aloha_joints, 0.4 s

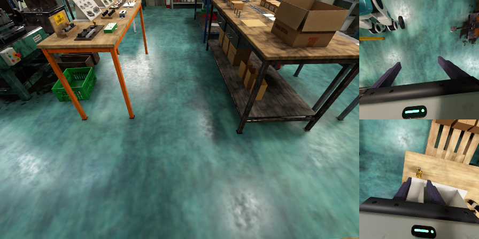R joints 47 123 -66 64 -64 88 33, 103 -766 209, 0 0 -100, -100 -5 0, 53. L joints -6 123 21 89 123 -103 10, 376 462 346, 0 0 -100, 0 100 0, 128. Torso joints 383. Base. Head -3 45. Camera 151 -4 504, 71 -4 -71, -5 -100 0
[-0.104, 2.141, 0.370, 1.546, 2.148, -1.789, 0.180, 1.00, 0.816, 2.151, -1.146, 1.122, -1.121, 1.529, 0.569, 0.41, 0.383, 0.000, 0.000, 0.000, -0.053, 0.786]

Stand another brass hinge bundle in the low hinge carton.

[-0.103, 2.141, 0.370, 1.546, 2.148, -1.790, 0.180, 1.00, 0.845, 2.130, -1.226, 1.140, -1.117, 1.461, 0.585, 0.39, 0.383, 0.000, 0.000, 0.000, -0.050, 0.786]
